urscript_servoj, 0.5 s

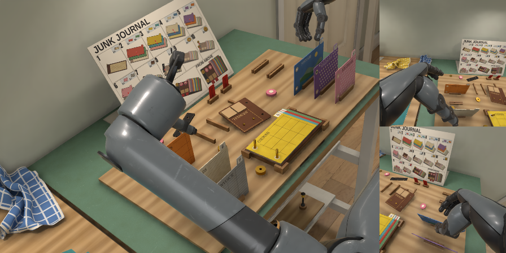R joints 26 130 -38 125 -47 36 -151, 441 -258 969, -14 48 -87, 94 -21 -26, 29, tips 16 24 123, 26 70 125, 6 70 124, -15 70 121. L joints 11 74 25 91 -82 87 -154, 503 378 1087, -2 -61 -79, -98 -12 12, 96, tips 17 13 122, 29 -106 123, 6 -107 125, -18 -107 121. Torso joints 555. Base. Camera 59 865 1581, 49 -63 -61, -84 -52 -14
servoj([0.4610, 2.2604, -0.6651, 2.1780, -0.8197, 0.6210, -2.6315]) # right
rq_move(178) # right
set_thumb([0.016, 0.024, 0.123]) # right
set_index([0.026, 0.070, 0.125]) # right
set_middle([0.006, 0.070, 0.124]) # right
set_ring([-0.015, 0.070, 0.121]) # right
servoj([0.1885, 1.2892, 0.4334, 1.5813, -1.4258, 1.5165, -2.6944]) # left
rq_move(0) # left
set_thumb([0.017, 0.013, 0.122]) # left
set_index([0.029, -0.106, 0.123]) # left
set_middle([0.006, -0.107, 0.125]) # left
set_ring([-0.018, -0.107, 0.121]) # left
set_torso([0.555])
set_base([0.000, 0.000, 0.0000])

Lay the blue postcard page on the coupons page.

servoj([1.1091, 2.3588, -1.4979, 2.2852, -0.8351, 0.4076, -3.0338]) # right
rq_move(179) # right
set_index([0.025, 0.069, 0.125]) # right
set_middle([0.006, 0.069, 0.124]) # right
set_ring([-0.014, 0.070, 0.121]) # right
set_base([0.000, 0.000, -0.0009])
